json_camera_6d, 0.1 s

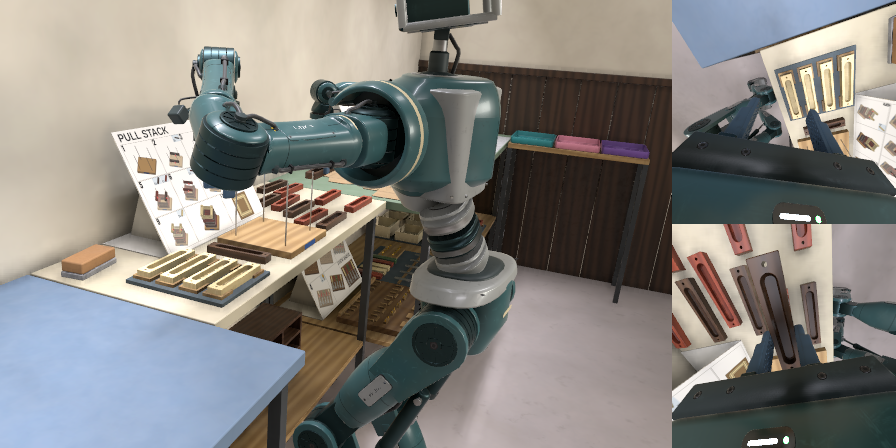R -45 -154 1636, -6 95 31, 92 17 -35, 30. L -210 -67 1056, -6 95 30, -61 -28 74, 66. Base. Camera 493, 6 -95 -30
{"right": {"position": [-0.045, -0.154, 1.636], "rotation": [0.384, -0.264, 0.885, 0.921, 0.173, -0.348], "gripper": 0.030}, "left": {"position": [-0.210, -0.067, 1.056], "rotation": [-0.790, 0.138, -0.597, -0.610, -0.275, 0.743], "gripper": 0.066}, "base": [0.000, 0.000, 0.000]}

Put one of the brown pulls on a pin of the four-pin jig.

{"right": {"position": [-0.063, -0.157, 1.583], "rotation": [0.383, -0.261, 0.886, 0.922, 0.172, -0.348], "gripper": 0.020}, "left": {"position": [-0.210, -0.067, 1.056], "rotation": [-0.790, 0.139, -0.597, -0.610, -0.276, 0.743], "gripper": 0.066}, "base": [0.000, 0.000, 0.000]}
